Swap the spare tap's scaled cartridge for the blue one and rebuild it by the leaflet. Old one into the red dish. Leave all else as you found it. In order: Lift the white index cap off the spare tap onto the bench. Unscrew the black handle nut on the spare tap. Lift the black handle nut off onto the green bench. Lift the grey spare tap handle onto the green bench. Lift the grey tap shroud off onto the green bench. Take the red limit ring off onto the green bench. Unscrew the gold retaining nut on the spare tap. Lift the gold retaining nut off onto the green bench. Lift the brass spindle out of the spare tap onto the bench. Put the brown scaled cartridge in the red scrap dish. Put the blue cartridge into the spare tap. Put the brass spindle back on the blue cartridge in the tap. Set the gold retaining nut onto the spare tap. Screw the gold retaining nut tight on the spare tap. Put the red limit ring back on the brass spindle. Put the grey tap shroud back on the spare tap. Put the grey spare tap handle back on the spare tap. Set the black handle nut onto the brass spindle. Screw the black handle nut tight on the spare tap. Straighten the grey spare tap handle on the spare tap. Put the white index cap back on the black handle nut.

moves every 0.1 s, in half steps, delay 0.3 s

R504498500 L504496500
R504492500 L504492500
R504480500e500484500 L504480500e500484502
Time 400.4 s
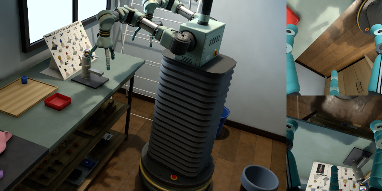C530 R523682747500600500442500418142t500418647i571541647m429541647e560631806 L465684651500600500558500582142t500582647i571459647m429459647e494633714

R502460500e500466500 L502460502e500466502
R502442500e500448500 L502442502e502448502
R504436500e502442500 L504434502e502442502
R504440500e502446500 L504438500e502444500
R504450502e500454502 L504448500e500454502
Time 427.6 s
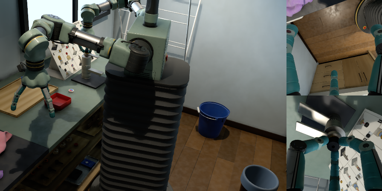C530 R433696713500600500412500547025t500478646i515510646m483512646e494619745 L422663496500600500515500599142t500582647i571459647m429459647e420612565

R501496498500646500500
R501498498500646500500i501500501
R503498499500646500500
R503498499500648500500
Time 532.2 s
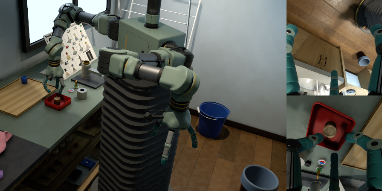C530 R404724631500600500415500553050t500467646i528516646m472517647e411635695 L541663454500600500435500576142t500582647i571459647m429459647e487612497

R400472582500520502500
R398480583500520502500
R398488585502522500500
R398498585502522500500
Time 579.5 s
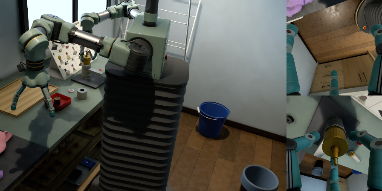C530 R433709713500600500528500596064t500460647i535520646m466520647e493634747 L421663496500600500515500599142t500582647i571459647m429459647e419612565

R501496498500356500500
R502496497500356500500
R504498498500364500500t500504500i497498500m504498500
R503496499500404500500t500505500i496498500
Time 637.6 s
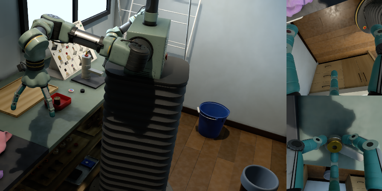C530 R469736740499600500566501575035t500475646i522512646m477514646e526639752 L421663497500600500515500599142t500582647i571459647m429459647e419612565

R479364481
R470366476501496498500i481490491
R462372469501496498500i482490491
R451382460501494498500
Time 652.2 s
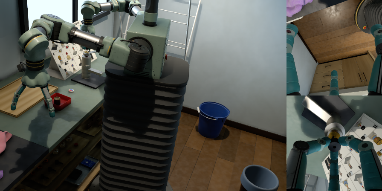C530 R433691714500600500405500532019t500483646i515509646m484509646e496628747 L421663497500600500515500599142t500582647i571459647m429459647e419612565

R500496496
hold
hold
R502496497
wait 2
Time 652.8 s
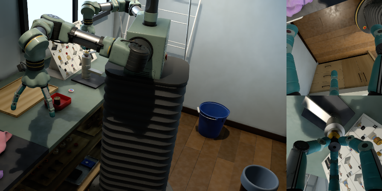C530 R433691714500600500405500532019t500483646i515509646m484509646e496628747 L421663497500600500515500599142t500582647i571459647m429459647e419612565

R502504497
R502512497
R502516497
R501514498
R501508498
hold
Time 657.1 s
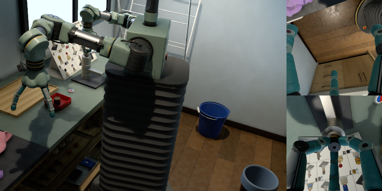C530 R433696713500600500403500477020t500483646i516509646m484509646e495653744 L421663496500600500515500599142t500582647i571459647m429459647e419612565

R504496498502358501500t500492500i506504500m494504500
R504496498502356501500
R502496497500354500500i504502500
R501496498500354500500
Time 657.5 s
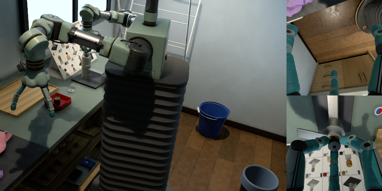C530 R433696713500600500420500440026t500479646i518511646m482511646e495650745 L421663497500600500515500599142t500582647i571459647m429459647e419612565

R501496498500354500500
R503496499500354500500
R503496499500354500500
R503496499500354500500
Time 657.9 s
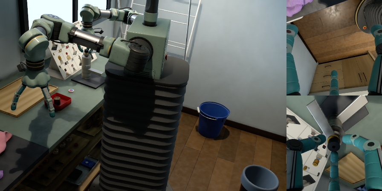C530 R433696713500600500496500400039t500472646i523514646m476514646e495645746 L421663496500600500515500599142t500582647i571459647m429459647e419612565

R501498498502356501500
R502498497502356501500
R502498497500354500500
R503496499500354500500
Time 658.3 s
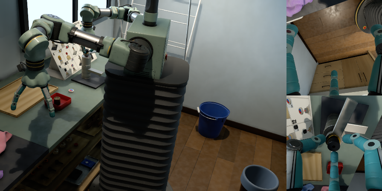C530 R433696713500600500575500434039t500472646i524514646m476514646e495641747 L421663496500600500515500599142t500582647i571459647m429459647e419612565

R503496499500354500500
R501496498499354502500
R502496497500354500500
R501496498500354500500
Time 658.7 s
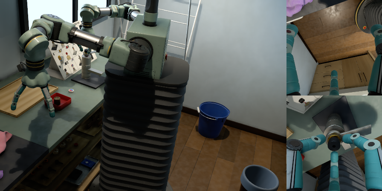C530 R433696713500600500599500517039t500472646i524514646m476514646e495638747 L421663496500600500515500599142t500582647i571459647m429459647e419612565

R501496498500356500500
R501498498500356500500
R502498497500354500500
R504498498500354500500
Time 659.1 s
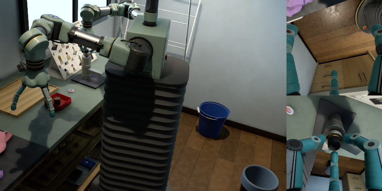C530 R433696713500600500549500587039t500472646i524514646m476514646e495635747 L421663496500600500515500599142t500582647i571459647m429459647e419612565

R504496498500354500500
R503496499500354500500
R501496498499362502500t500503500i497498500m503498500
R501498498500402500500i496498500
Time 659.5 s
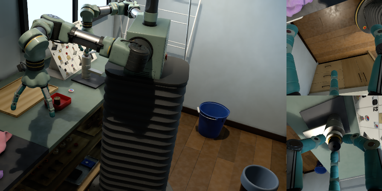C530 R433696713500600500464500593039t500472646i524514646m476514646e495632747 L421663496500600500515500599142t500582647i571459647m429459647e419612565

R501498498500450500500t500503500m504498500
R501496498500484500500t500503500i496498500m504498500
Rt500503500i496498500m504498500
Rt500503501i496498500m504498500
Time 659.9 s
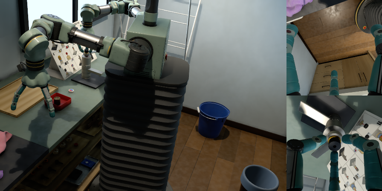C530 R433696713500600500407500538035t500474646i522512646m478513646e495630747 L421663496500600500515500599142t500582647i571459647m429459647e419612565

Rt500503501i496498500m504497500
R504498498t500504500i496498500m504497500
Rt500505500i501500500m499500500
R504500498500502500500t500506497i492496496m507496496
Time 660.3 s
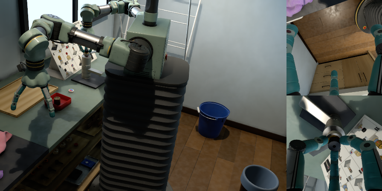C530 R433696713500600500405500531027t500478646i518510646m482511646e495630747 L421663496500600500515500599142t500582647i571459647m429459647e419612565

R503506499500510500500t500514493i481489489m519489489
R501512498500530500500t500521488i471483480m529483480
R501510498500572500500t500522488i471483479m529483479
R503508499500610500500
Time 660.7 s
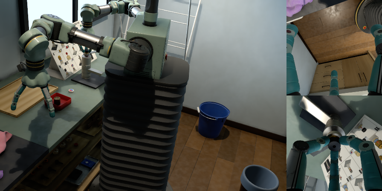C530 R433696713500600500405500531023t500481647i517510647m483510647e495630747 L421663496500600500515500599142t500582647i571459647m429459647e419612565

R503506499500636500500
R503506499500644500500m528484480
R503506499500646500500
R503506499499646497500e494510499
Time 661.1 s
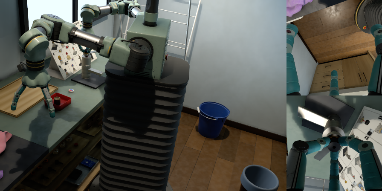C530 R433696713500600500416500554019t500483646i515509646m485509645e495632747 L422663496500600500515500599142t500582647i571459647m429459647e419612565

R503506499498646499500
R503506499498646499500
R504506498500646500500
R504506498501646498500
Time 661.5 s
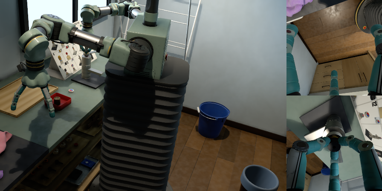C530 R433696713499600500497500600019t500483646i515508646m485509645e495634747 L421663496500600500515500599142t500582647i571459647m429459647e419612565

R504506498501646498500
R503506499498646499500
R503506499500646500500i471485480
R503506499500646500500
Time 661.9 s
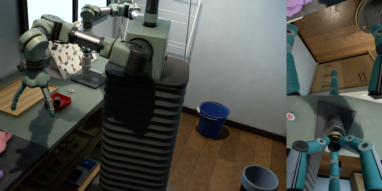C530 R433696713499600500575501566019t500483646i515508645m485509645e495636747 L421663496500600500515500599142t500582647i571459647m429459647e419613565

R504506498500646500500
R504506498498646499500
R504506498498646499500
R503506499498646499500
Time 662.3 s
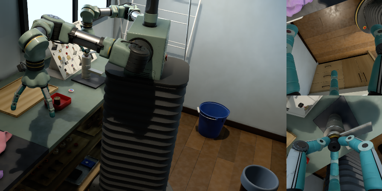C530 R433696713499600500600501495019t500483646i515509646m485509645e495639747 L421663496500600500515500599142t500582647i571459647m429459647e419613565

R503506499498646499500
R503506499500646500500
R502506497500646500500
R502506497499646497500
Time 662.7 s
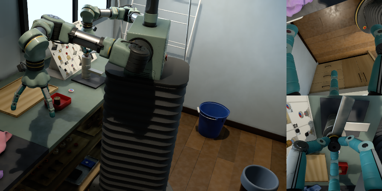C530 R433697713499600500560500420019t500483646i515509646m485509645e495643747 L421663496500600500515500599142t500582647i571459647m429459647e419613565

R501506498498646499500
R501506498498646499500
R503506499500646500500i471486480m528484481
R503504499500630500500t500514493i480490488m519489489
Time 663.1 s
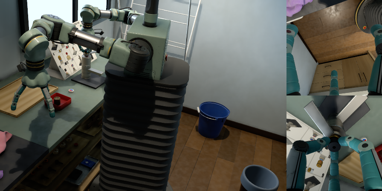C530 R433697713499600500465500406019t500483646i515509646m485509645e495647746 L421663496500600500515500599142t500582647i571459647m429459647e419613565

R503498499500586500500t500503499i495497498m505497498
R503494499500524500500t500499500i501500500m499500500
R504494498500450500500t500498500i502501500m498501500
R501494498500396500500t500497500i502501500m498501500
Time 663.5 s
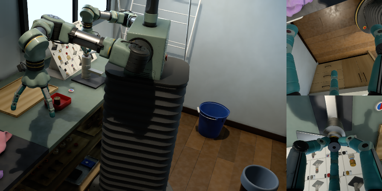C530 R433697713500600500410500457019t500483645i515509646m485509645e495651745 L421663496500600500515500599142t500582647i571459647m429459647e419613565

R502496497500366500500t500495500i505503500m496502500
R502494497500356500500t500493500i506504500m494503500
R504496498500354500500
R503496499502354501500i503502500
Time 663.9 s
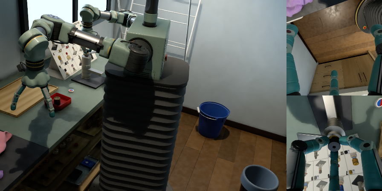C530 R433696713500600500407500463024t500480646i517510646m483510646e495650745 L421663497500600500515500599142t500582647i571459647m429459647e419613565

R503498499502356501500
R501496498500354500500t500499501
R502496497500354500500
R501496498500354500500i501500500
